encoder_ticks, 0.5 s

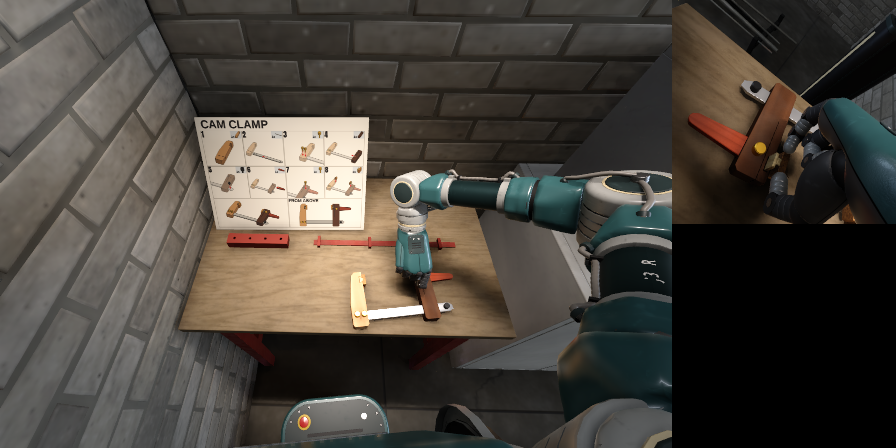R joints 74 45 -107 89 102 -89 -136, 406 -224 36, 3 -5 -100, -100 2 -3, 12, tips 18 28 107, 18 64 108, 7 45 62, -10 43 56, -22 42 51. Torso joints 795. Base. Head -5 55. Camera 125 -11 675, 57 -4 -82, -8 -100 0
2888,2562,833,3056,3208,1037,499,12,18,28,107,18,64,108,7,45,62,-10,43,56,-22,42,51,795,0,0,2048,1994,2676

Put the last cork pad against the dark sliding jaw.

2886,2556,824,3047,3209,1047,492,0,18,31,105,19,59,106,7,44,63,-10,43,56,-22,42,51,795,0,0,2048,1995,2675
